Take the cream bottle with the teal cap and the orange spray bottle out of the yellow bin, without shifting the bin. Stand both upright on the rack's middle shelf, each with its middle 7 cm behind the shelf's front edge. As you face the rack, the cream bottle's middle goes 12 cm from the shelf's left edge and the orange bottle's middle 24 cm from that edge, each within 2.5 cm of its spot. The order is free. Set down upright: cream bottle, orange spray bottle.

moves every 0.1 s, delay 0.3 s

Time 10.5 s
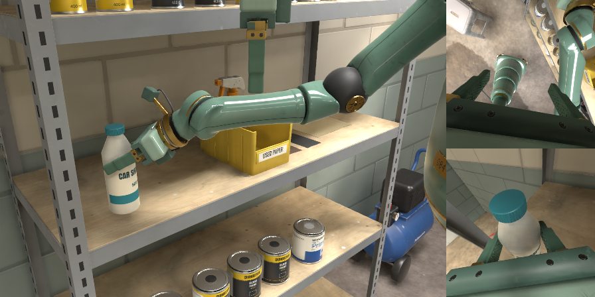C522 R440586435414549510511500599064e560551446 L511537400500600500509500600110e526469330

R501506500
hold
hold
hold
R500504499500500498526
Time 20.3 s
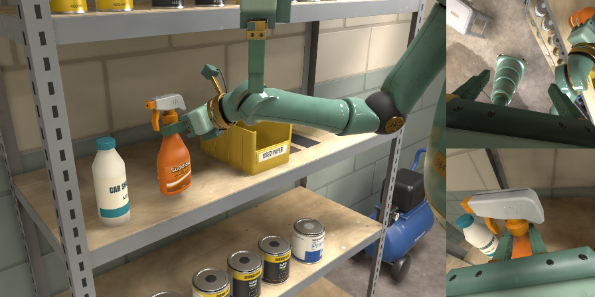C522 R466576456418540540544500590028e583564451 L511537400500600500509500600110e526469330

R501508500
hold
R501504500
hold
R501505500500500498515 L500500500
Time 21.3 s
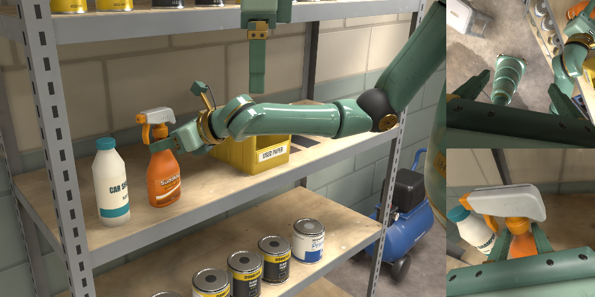C522 R462583455417540539542500591040e579563450 L511537400500600500509500600110e526469330

R522494490500501500516
R533491485
R539489482500500501540e533512495
R540488481e533510496
R538488483500500500524
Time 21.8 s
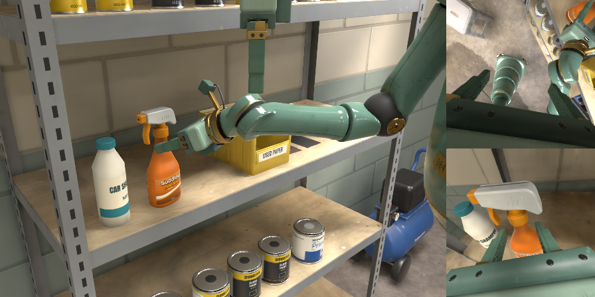C522 R468582452417541539543500590056e583564449 L511537400500600500509500600110e526469330

R529491486
R520494490
R510497495
hold
R500499500
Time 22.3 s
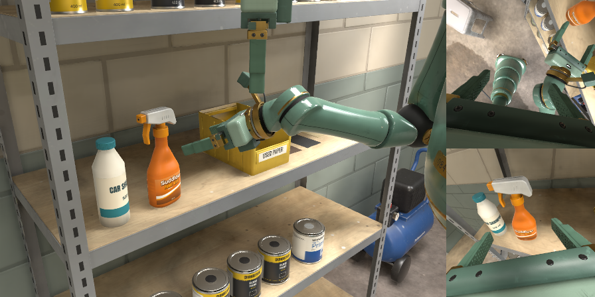C522 R487577443417541538542500591110e599569446 L511537400500600500509500600110e526469330

hold
hold
hold
hold
hold
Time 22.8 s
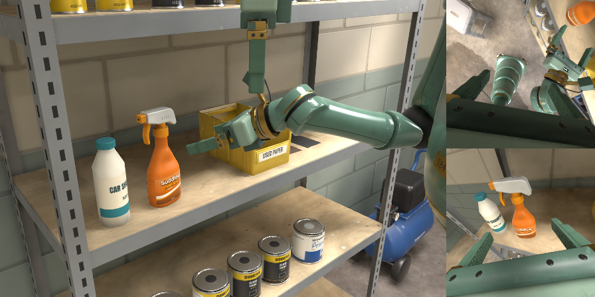C522 R488576443417541539542500591110e601570445 L511537400500600500509500600110e526469330

hold
hold
hold
hold
hold
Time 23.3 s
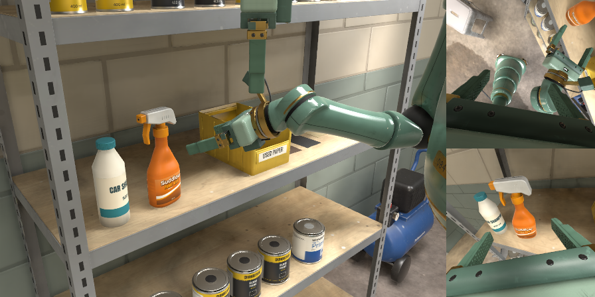C522 R488576443417541539542500591110e601570444 L511537400500600500509500600110e526469330

done
